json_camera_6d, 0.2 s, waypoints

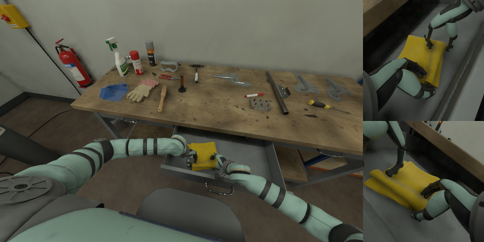R 177 239 678, -25 59 77, -2 -80 61, 46, tips 12 10 104, 18 68 106, 3 69 105. L 58 234 660, 8 92 38, -57 36 -74, 40, tips 13 -13 104, 18 -66 105, 3 -66 105. Base. Head 12 48. Camera 702, -1 -63 -78
{"right": {"position": [0.177, 0.239, 0.678], "rotation": [-0.968, -0.133, -0.214, -0.024, -0.796, 0.605], "gripper": 0.046, "thumb": [0.012, 0.010, 0.104], "index": [0.018, 0.068, 0.106], "middle": [0.003, 0.069, 0.105]}, "left": {"position": [0.058, 0.234, 0.660], "rotation": [0.817, 0.157, -0.555, -0.570, 0.361, -0.738], "gripper": 0.040, "thumb": [0.013, -0.013, 0.104], "index": [0.018, -0.066, 0.105], "middle": [0.003, -0.066, 0.105]}, "base": [0.000, 0.000, 0.000], "head": [0.211, 0.839]}

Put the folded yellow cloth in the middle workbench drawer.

{"right": {"position": [0.178, 0.240, 0.679], "rotation": [-0.968, -0.135, -0.213, -0.024, -0.793, 0.609], "gripper": 0.047, "thumb": [0.012, 0.010, 0.104], "index": [0.018, 0.068, 0.106], "middle": [0.003, 0.070, 0.106]}, "left": {"position": [0.053, 0.215, 0.644], "rotation": [0.811, 0.176, -0.558, -0.578, 0.392, -0.716], "gripper": 0.040, "thumb": [0.013, -0.013, 0.104], "index": [0.018, -0.066, 0.105], "middle": [0.003, -0.064, 0.105]}, "base": [0.000, 0.000, 0.000], "head": [0.213, 0.838]}
